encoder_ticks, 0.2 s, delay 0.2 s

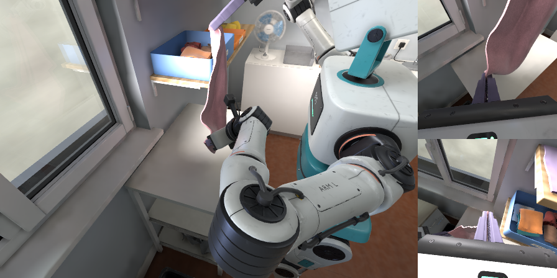R joints 128 36 -71 100 -89 96 52, 485 -115 1385, 72 19 -67, 26 -97 1, 4. L joints 115 48 -111 139 -123 56 72, 439 76 1059, 58 -37 -73, -53 -85 0, 3. Torso joints 402. Base. Camera 254 578 1545, 27 -70 -66, -94 -34 -2
3509,2462,1244,3187,1030,3135,2642,4,3359,2599,784,3631,653,2685,2870,3,402,0,0,2048

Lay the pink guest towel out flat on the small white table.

3436,2597,1299,3282,1111,3093,2463,1,3456,2737,786,3556,1035,2630,2360,0,402,0,0,2048
